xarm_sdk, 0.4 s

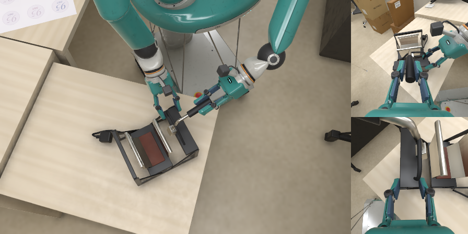R 406 -357 82, 62 -1 -78, -3 -100 0, 45. L 481 -289 196, -3 -86 -51, -98 13 -17, 23. Camera 759 -539 1079, -30 18 -94, 50 87 0
right.set_servo_cartesian([406.3, -356.7, 82.2, -179.8, -38.4, -1.7])
right.set_gripper_position(397)
left.set_servo_cartesian([480.8, -289.1, 195.6, -161.7, -57.7, -113.3])
left.set_gripper_position(202)

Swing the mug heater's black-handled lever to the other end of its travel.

right.set_servo_cartesian([405.5, -354.6, 81.9, -180.2, -38.2, -0.1])
right.set_gripper_position(308)
left.set_servo_cartesian([481.4, -288.8, 196.5, -161.0, -58.0, -113.7])
left.set_gripper_position(427)
